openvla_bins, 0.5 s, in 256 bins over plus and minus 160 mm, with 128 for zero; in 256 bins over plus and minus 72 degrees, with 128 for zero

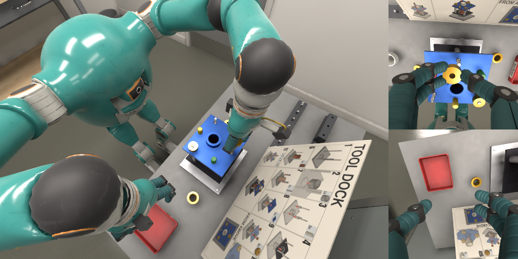R -93 169 378, 7 46 88, 69 -67 29, 62, tips 0 -40 145, 12 39 146, -12 39 146. L 107 27 445, 6 47 88, -61 71 -34, 17, tips 0 18 145, 12 -15 146, -12 -16 146. Base. Camera 634, -6 -47 -88

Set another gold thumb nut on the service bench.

128 128 128 128 128 128 127 128 128 128 128 128 128 128 128 128 176 72 155 129 128 128 3 128 122 125 128 132 126 128 133 125 128 128 128
